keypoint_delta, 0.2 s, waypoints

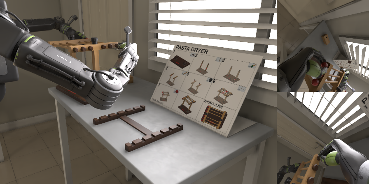R -89 148 1109, -66 0 75, 75 1 66, 0, tips 15 47 123, 23 51 126, 5 49 124, -10 43 56, -22 42 51. L -303 144 1347, 68 2 -73, -35 -86 -36, 13, tips 15 -33 123, 24 -60 124, 6 -60 124, -10 -43 56, -22 -42 51. Base. Camera 401, 0 33 95, 100 0 0

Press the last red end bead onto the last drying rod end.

R498501502500500499499500499t502514493i498490496m501493496r500500500l500500500 L499501501503510504494488495t502483495i498508497m500508497r500501500l501500500 B500500500
